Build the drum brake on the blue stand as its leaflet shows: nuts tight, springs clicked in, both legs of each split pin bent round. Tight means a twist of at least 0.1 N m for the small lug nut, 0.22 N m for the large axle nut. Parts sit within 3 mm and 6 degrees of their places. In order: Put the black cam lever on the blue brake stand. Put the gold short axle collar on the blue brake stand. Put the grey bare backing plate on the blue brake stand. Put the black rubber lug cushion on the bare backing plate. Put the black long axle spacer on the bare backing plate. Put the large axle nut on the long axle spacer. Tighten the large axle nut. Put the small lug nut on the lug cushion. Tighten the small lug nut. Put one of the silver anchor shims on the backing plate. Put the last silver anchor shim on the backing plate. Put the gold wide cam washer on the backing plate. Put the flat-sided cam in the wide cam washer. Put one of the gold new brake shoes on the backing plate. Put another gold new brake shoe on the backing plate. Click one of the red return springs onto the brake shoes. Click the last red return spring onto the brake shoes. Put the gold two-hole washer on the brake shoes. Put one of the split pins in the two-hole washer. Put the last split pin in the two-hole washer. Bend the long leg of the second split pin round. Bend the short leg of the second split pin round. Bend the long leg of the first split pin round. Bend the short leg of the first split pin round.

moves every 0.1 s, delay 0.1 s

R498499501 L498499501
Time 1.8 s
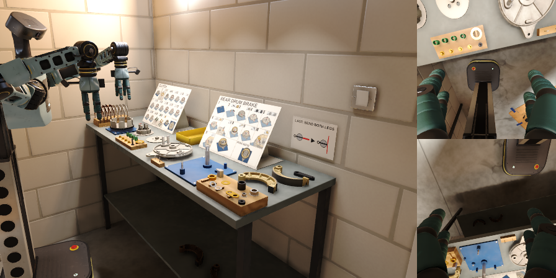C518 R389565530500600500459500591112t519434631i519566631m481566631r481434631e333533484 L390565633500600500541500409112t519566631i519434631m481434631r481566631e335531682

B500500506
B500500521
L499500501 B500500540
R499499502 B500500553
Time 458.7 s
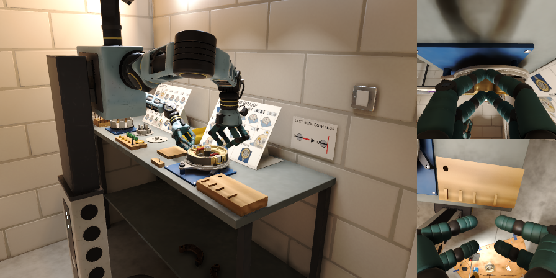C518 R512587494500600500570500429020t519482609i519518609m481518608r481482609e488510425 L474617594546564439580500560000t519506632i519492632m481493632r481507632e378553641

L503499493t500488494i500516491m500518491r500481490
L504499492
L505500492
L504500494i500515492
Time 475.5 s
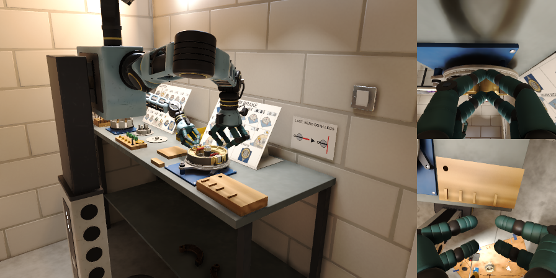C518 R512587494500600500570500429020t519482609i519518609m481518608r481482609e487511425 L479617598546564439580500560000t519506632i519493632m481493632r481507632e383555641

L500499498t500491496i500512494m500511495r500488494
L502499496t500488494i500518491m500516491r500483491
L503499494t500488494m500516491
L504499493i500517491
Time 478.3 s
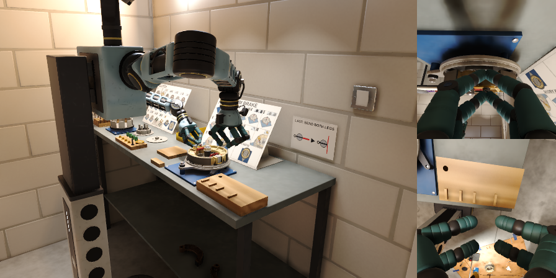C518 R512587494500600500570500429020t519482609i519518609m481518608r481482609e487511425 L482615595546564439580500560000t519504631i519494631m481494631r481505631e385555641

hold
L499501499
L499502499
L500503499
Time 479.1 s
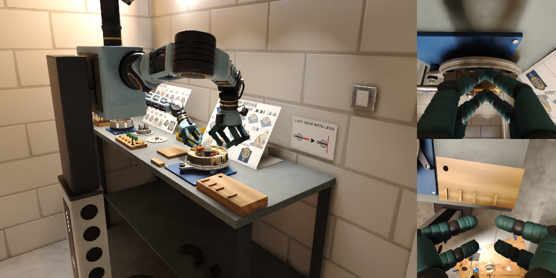C518 R512587494500600500570500429020t519482609i519518609m481518608r481482609e487511425 L482616595546564439580500560000t519504631i519494631m481494631r481505631e386555640

L499502499
Lm500515492
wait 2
Rt500499501i500501502m500502502r500498502
Rt500490511i500510512m500511512r500490512
Rt500474520i500528521m500528521r500472521
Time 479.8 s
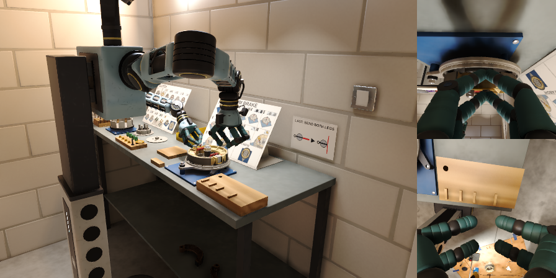C518 R512587494500600500570500429025t519479613i519520612m481520612r481480612e488511425 L482616595546564439580500560000t519504631i519494631m481495630r481505631e386555640

Rt500460519i500538520m500538520r500462520
Rt500466510i500534511m500534512r500466511
Ri500525502m500525503r500475502
Rt500490499
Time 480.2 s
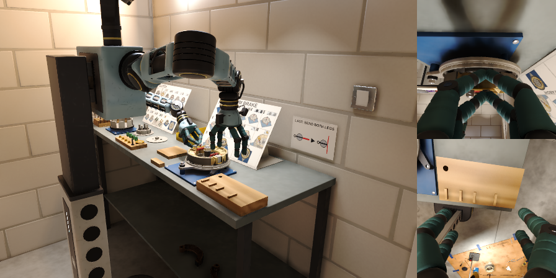C518 R512587494500600500570500429105t519438632i519559632m481560632r481441631e488511425 L482616595546564439580500560000t519504631i519494631m481495630r481505631e386555640

hold
Rr500497500
R497500506503497500500t500512500i500488500m500489500r500512500
R494502519508491499500m500488500
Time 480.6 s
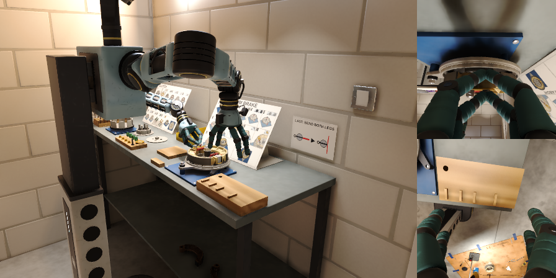C518 R512587495500600501571501430103t519441631i519560631m481561632r481440631e488511425 L482616595546564439580500560000t519504631i519494631m481495630r481505631e386555640

R489505535515484499500t500512500i500488500m500489500r500512500
R485507550522478498500t500511500i500489500m500490500r500511500
R483508560526473498500t500512500i500488500m500489500r500512500
R481509565529471498500t500512500i500488500m500489500r500512500
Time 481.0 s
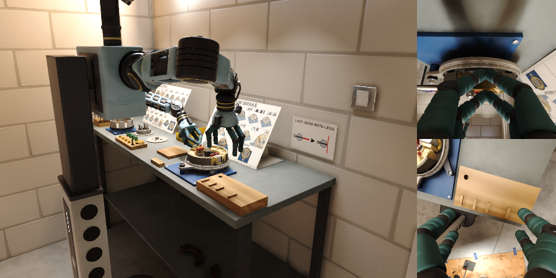C518 R508589511499597523586513450074t519455631i519546631m481548632r481454631e490515426 L482616595546564439580500560000t519504631i519494631m481495630r481505631e386555640

R481509567530470498500t500511500i500488500m500489500r500512500
R481509568530470498500t500505500i500495500m500489500r500505500
R481509568530470498500t500504500i500495500m500496500r500505500
R481510568530470498500i500496500m500496500r500504500
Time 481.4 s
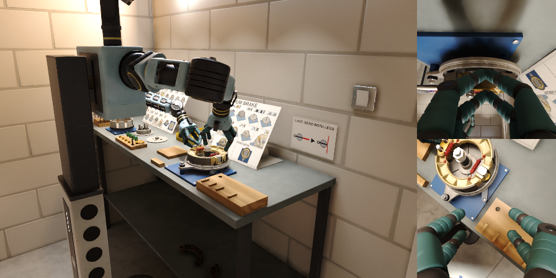C518 R502591531490588547596521482059t519463631i519538631m481538632r481462631e496529430 L482616595546564439580500560000t519504631i519494631m481495630r481505631e386555640

R481510568530470498500t500503500i500496500m500497500r500504500
R481511568530470498500t500508499i500489499m500488499r500511499
R482511568530470498500t500501500i500499500m500498500r500501500
R482512567529471498500t500498500
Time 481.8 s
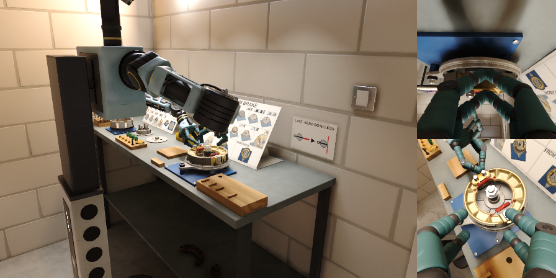C518 R496594552472570566596519521046t519469631i519531631m481531631r481469631e501548441 L482616595546564439580500560000t519504631i519494631m481494630r481505631e386555640

R483513564528473498500m500504500
R483514561527474498500
R485517553524478498500
R488522541518483498500
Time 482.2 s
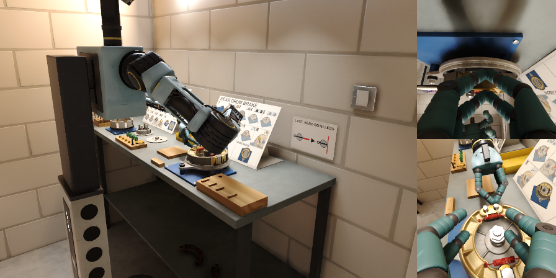C518 R491599574450548572584505554053t519465631i519534631m481535631r481466631e500566458 L482616595546564439580500560000t519504631i519494631m481494630r481505631e386555640

R492522526512489499500
R496516514
hold
R499503501
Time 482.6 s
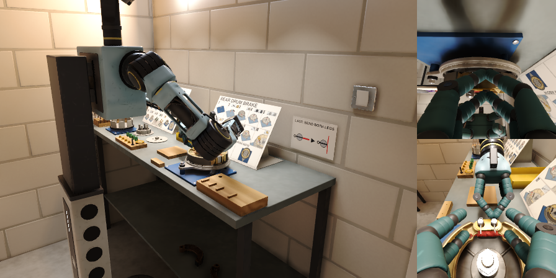C518 R489604579445543572580500560054t519465631i519535631m481535631r481466631e498572466 L482616595546564438580500560000t519504631i519494631m481494630r481505631e386555640

hold
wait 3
R500500499 L500502499
R501500498
hold
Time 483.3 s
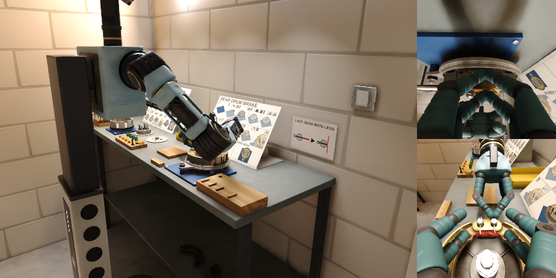C518 R489604579446543572580500560054t519465631i519535631m481535631r481466631e498572466 L482616595546564438580500560000t519504631i519494631m481494630r481505631e386555640

hold
hold
hold
R490501497e500498496
R482502494
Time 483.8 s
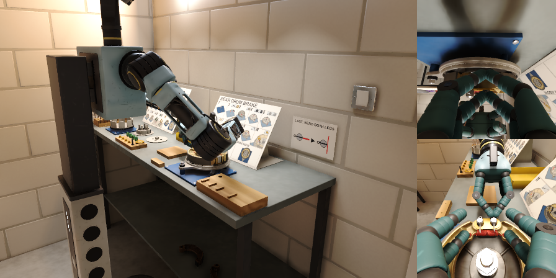C518 R488604579446543572580500560054t519465631i519535631m481535631r481466631e498572466 L482616595546564438580500560000t519504631i519494631m481494630r481505631e386555640

R477505492
R480507492
R486508495
R492509497
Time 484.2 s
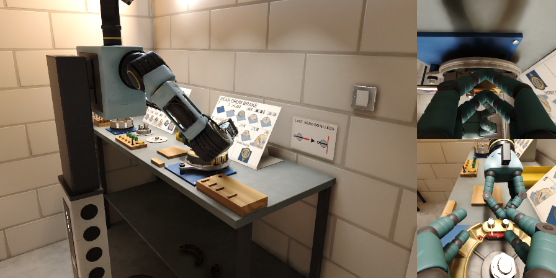C518 R483606577446543572580500560054t519465631i519535631m481535631r481466631e496572463 L482616595546564438580500560000t519504631i519494631m481494630r481505631e386555640

R497507499
hold
hold
hold
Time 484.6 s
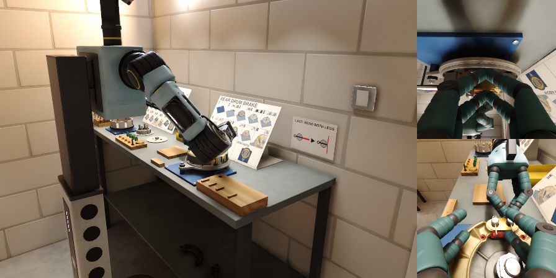C518 R482608577446543572580500560054t519465631i519535631m481535631r481466631e496573463 L482616595546564438580500560000t519504631i519494631m481494630r481505631e386555640

hold
R501500500
R502500502
R503499503
R504499503
R504499503
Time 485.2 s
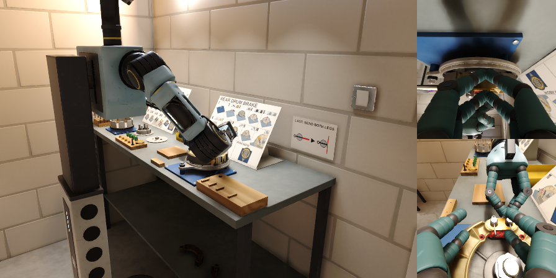C518 R483608577445543572580501560054t519465631i519535631m481534631r481466631e496573464 L482616595546564438580500560000t519504631i519494631m481494630r481505631e386555640

R504500503
R504500503
R504500503m500504500
R504500503m500506500
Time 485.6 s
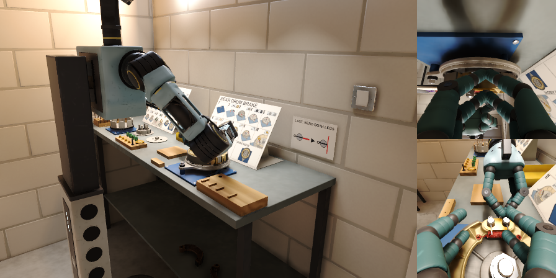C518 R484608578446543572580500560054t519465631i519535631m481530631r481466631e496573465 L482616595546564438580500560000t519504631i519494631m481494630r481505631e386555640

R503500503m500508501
R503500503m500510501
Rm500512501
R502500503m500514501
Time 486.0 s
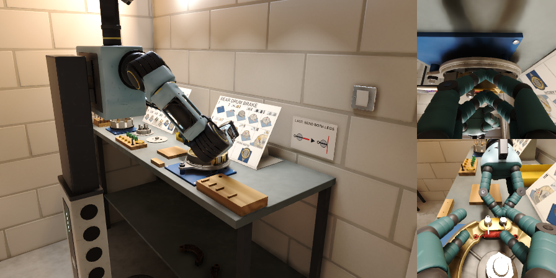C518 R485608579446543572580501560054t519465631i519535631m481528630r481466631e496573466 L482616595546564439580500560000t519504631i519494631m481494630r481505631e386555640

R501500504m500516501
Rm500517501
R500500505m500519501
R499500505m500520501
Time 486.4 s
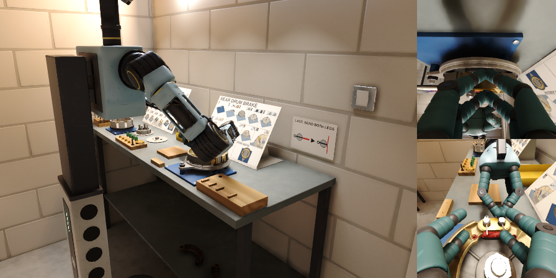C518 R485608579446543572580501560054t519465631i519535631m481529630r481466631e496573467 L482616595546564439580500560000t519504631i519494631m481494630r481505631e386555640

R499500505m500520501
R498500505
R497500505m500519500
R497500506
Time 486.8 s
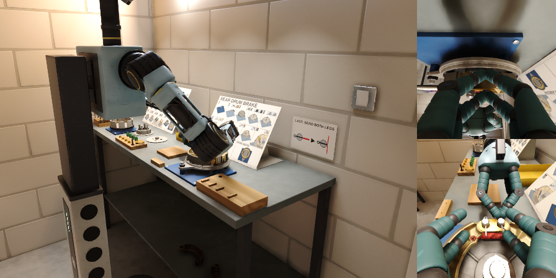C518 R485608580446543572580501560054t519465631i519535631m481534631r481466631e496573467 L482616595546564439580500560000t519504631i519494631m481494630r481505631e386555640

R497500506m500518500
R497500505501499500500
R496501504m500507500
R496500501m500491500
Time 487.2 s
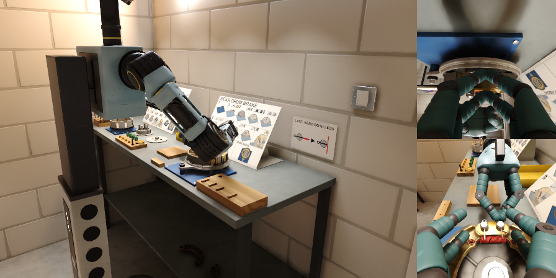C518 R484608582445543572580500560054t519465631i519535631m481549631r481466631e496574469 L482616595546564438580500560000t519504631i519494631m481494630r481505631e386555640

R496500501m500487500
R496500501m500488500
R496500502m500490500
R496500501m500492500
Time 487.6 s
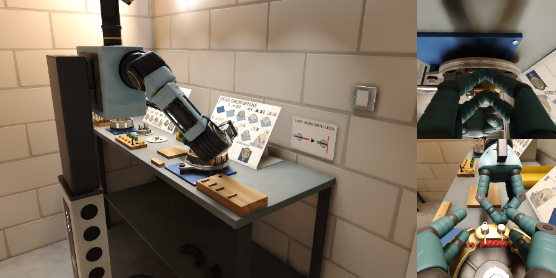C518 R483608583445543572580500560054t519465631i519535631m481539631r481466631e496574469 L482616595546564438580500560000t519504631i519494631m481494630r481505631e386555640

R496500501m500493500
Rm500494499
Rm500494499
hold
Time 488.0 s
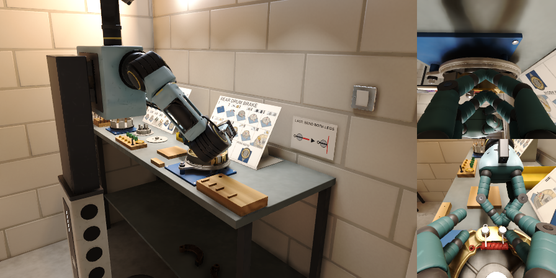C518 R483608583445543572580500560054t519465631i519535631m481536631r481466631e496574469 L482616595546564438580500560000t519504631i519494631m481494630r481505631e386555640

R498500499m500494500
hold
Rm500493500
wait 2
R500497498
R502494496
R506490494m500492499
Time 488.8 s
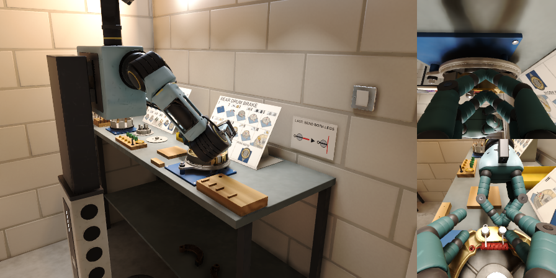C518 R483608583445543572580500560054t519465631i519535631m481535631r481466631e496574469 L482616595546564438580500560000t519504631i519494631m481494630r481505631e386555640

R510488492
R516489490m500498500
R520491490m500504501
R516494492m500505501
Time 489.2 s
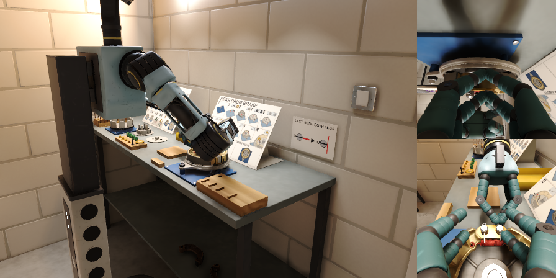C518 R487605581445543572580500560054t519465631i519535631m481530631r481466631e497572467 L482616595546564438580500560000t519504631i519494631m481494630r481505631e386555640

R510497495m500505500
hold
hold
hold
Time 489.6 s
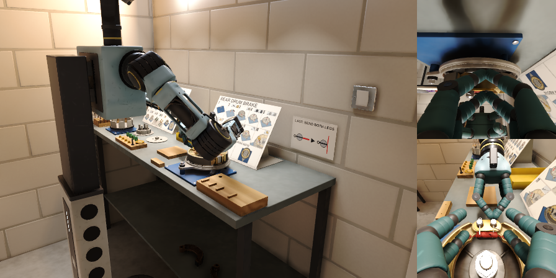C518 R489604580445542572580500560054t519465631i519535631m481535631r481466631e498572467 L482616595546564438580500560000t519504631i519494631m481494630r481505631e386555640

R492502498
R485504498
R483507497
R485508498
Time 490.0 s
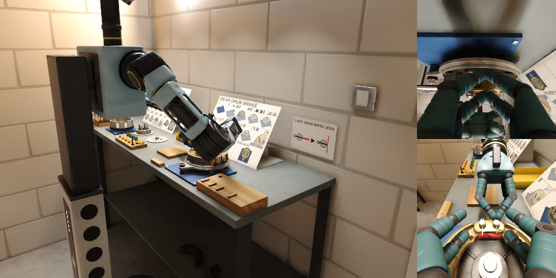C518 R486605579445543572580500560054t519465631i519535631m481535631r481466631e497572466 L482616595546564438580500560000t519504631i519494631m481494630r481505631e386555640

R491509498
R495509499
hold
hold
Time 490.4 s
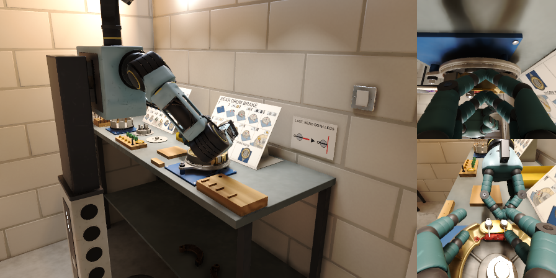C518 R484608579445542572580500560054t519465631i519535631m481535631r481466631e496573466 L482616595546564438580500560000t519504631i519494631m481494630r481505631e386555640

R500501499 L500502498
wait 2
Rm500499500
R500500500
R500500501
R499500503
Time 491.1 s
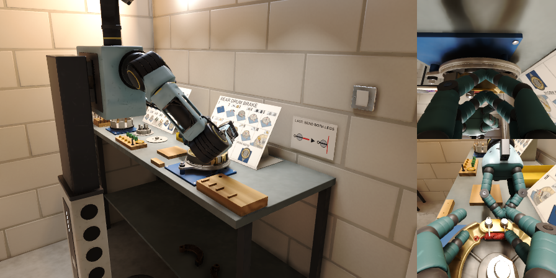C518 R484608579445542572580500560054t519465631i519535631m481536631r481466631e496574466 L482616595546564438580500560000t519504631i519494631m481494630r481505631e386555640

R499500503
R499499504
R500499503
R499500503m500499501
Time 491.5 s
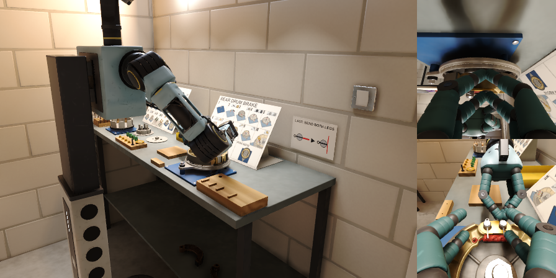C518 R484608581445543572580500560054t519465631i519535631m481534631r481466631e496574467 L482616595546564438580500560000t519504631i519494631m481494630r481505631e386555640

R499500504
R498500504
R497500504
R496501505
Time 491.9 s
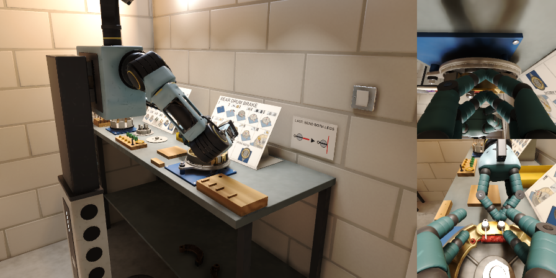C518 R484608581446543572580500560054t519465631i519535631m481533631r481466631e496574468 L482616595546564438580500560000t519504631i519494631m481494630r481505631e386555640

R495501505m500502501
R495501506
R494501506m500503501
hold
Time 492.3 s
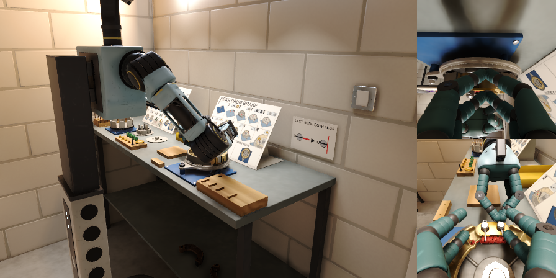C518 R484608582446543573580500559054t519465631i519535631m481534631r481466631e496574468 L482616595546564438580500560000t519504631i519494631m481494630r481505631e386555640

R494501505m500503501
Rm500503501 L500501499
R495500505m500503501
R495500504 L500502499
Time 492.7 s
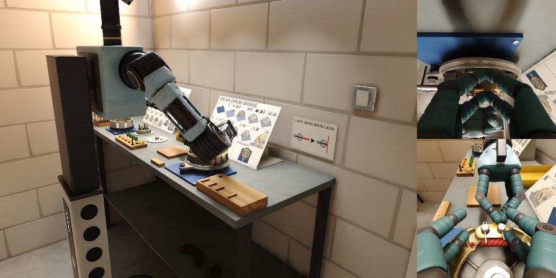C518 R483608583446543573580500560054t519465631i519535631m481536631r481466631e496574469 L482616595546564438580500560000t519504631i519494631m481494630r481505631e386555640

hold
R496500503
Rm500499500
Rm500498500
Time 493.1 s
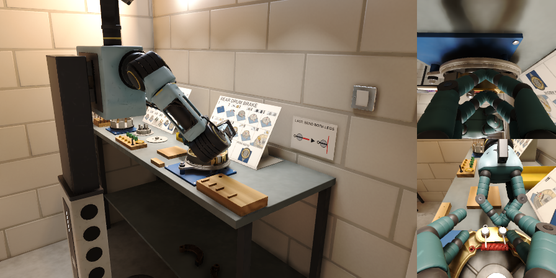C518 R482608584446543572580500560054t519465631i519535631m481538632r481466631e496575470 L482616595546564438580500560000t519504631i519494631m481494630r481505631e386555640

Rm500497500
Rm500496500
Rm500496499
R500500499m500495499
R501497497500500500500
R502493495m500495500
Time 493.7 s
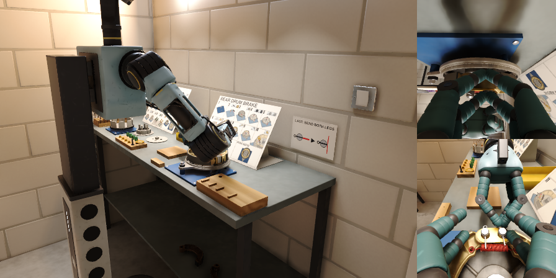C518 R482608584445543572580500560054t519465631i519535631m481537631r481466631e496575470 L482616595546564438580500560000t519504631i519494631m481494630r481505631e386555640

R506489493m500495500e506493494
R511488492m500495500e507492494
R517490490m500499500
R520492489m500502500
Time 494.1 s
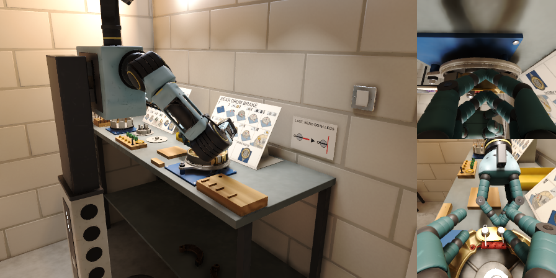C518 R485605582446543572580500560054t519465631i519535631m481532631r481466631e497572468 L482616595546564438580500560000t519504631i519494631m481494630r481505631e386555640

R516495491
R510497494
hold
hold
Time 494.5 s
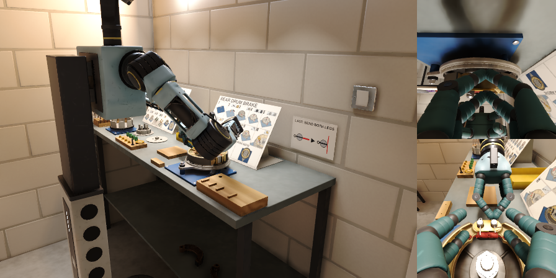C518 R489604579445543572580500560054t519465631i519535631m481535631r481466631e498571467 L482616595546564438580500560000t519504631i519494631m481494630r481505631e386555640

hold
R506500508498500498500
R512501516496500496500
R517502524493500495500
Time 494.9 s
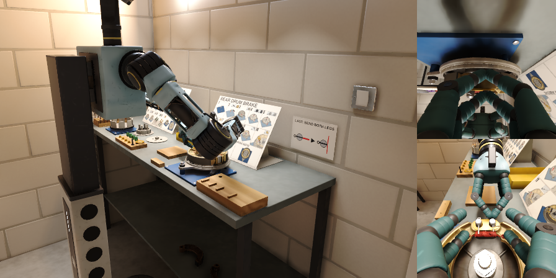C518 R491604581446544571580500560054t519465631i519535631m481535631r481466631e499571469 L482616595546564438580500560000t519504631i519494631m481494630r481505631e386555640

R519503527492500494500
R518504526492501494500
R516505522493501494500
R511507515
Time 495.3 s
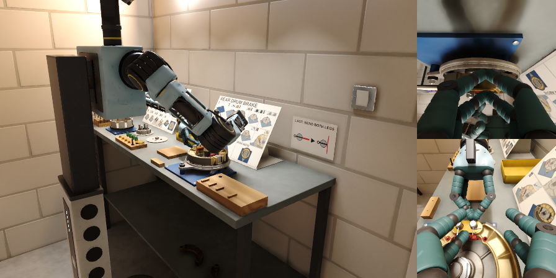C518 R497606590449553567580500560054t519465631i519535631m481535631r481466631e502570480 L482616595546564438580500560000t519504631i519494631m481494630r481505631e386555640

R506508507
R502507502
hold
hold
